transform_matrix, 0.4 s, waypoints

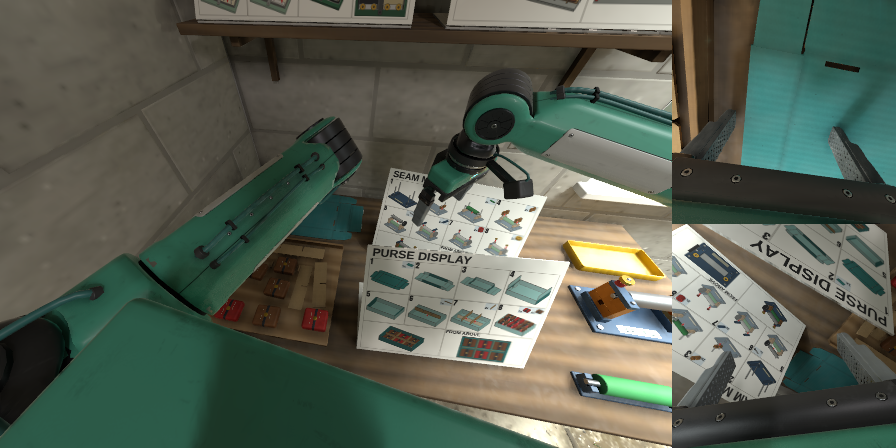R 514 -84 1203, 14 2 -99, -76 65 -9, 110. L 627 370 878, -5 0 -100, 99 14 -5, 100. Base. Head 17 49. Camera 130 22 1530, 63 20 -75, 29 -96 0
right matrix: -0.640 -0.756 0.137 0.514 -0.762 0.648 0.018 -0.084 -0.103 -0.093 -0.990 1.203; gripper: 0.110
left matrix: -0.135 0.990 -0.051 0.627 0.991 0.135 -0.004 0.370 0.003 -0.051 -0.999 0.878; gripper: 0.100
base: 0.000 0.000 0.000
head: 0.299 0.848

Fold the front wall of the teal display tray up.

right matrix: -0.640 -0.756 0.137 0.514 -0.762 0.648 0.018 -0.084 -0.102 -0.093 -0.990 1.203
left matrix: -0.134 0.991 0.007 0.625 0.991 0.134 0.004 0.370 0.003 0.008 -1.000 0.870
head: 0.301 0.848
